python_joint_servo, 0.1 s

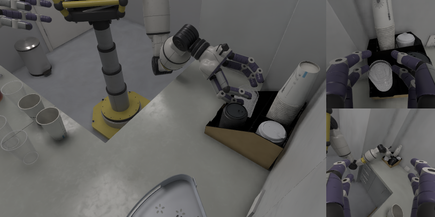R joints 56 44 -24 119 116 -67 45, 568 -116 425, 4 96 -27, 92 7 37, 202, tips 29 -117 235, 29 116 235, -29 116 235, -29 -116 235. L joints 28 0 10 117 -38 -81 96, 798 670 164, 62 69 -37, 67 -72 -20, 66, tips 29 48 234, 29 -44 233, -29 -54 234, -29 53 234. Torso joints 620. Camera 1418 259 813, -65 6 -76, 11 99 -2
right.servo_j([0.984, 0.771, -0.416, 2.072, 2.029, -1.172, 0.793])
right.gripper.move(0.202)
right.move_thumb(0.029, -0.117, 0.235)
right.move_index(0.029, 0.116, 0.235)
right.move_middle(-0.029, 0.116, 0.235)
right.move_ring(-0.029, -0.116, 0.235)
left.servo_j([0.495, 0.005, 0.173, 2.039, -0.665, -1.419, 1.676])
left.gripper.move(0.066)
left.move_thumb(0.029, 0.048, 0.234)
left.move_index(0.029, -0.044, 0.233)
left.move_middle(-0.029, -0.054, 0.234)
left.move_ring(-0.029, 0.053, 0.234)
torso.move(0.620)

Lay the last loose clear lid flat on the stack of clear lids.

left.servo_j([0.479, 0.003, 0.176, 2.036, -0.662, -1.397, 1.685])
left.move_thumb(0.029, 0.047, 0.234)
left.move_middle(-0.029, -0.044, 0.233)
left.move_ring(-0.029, 0.044, 0.233)
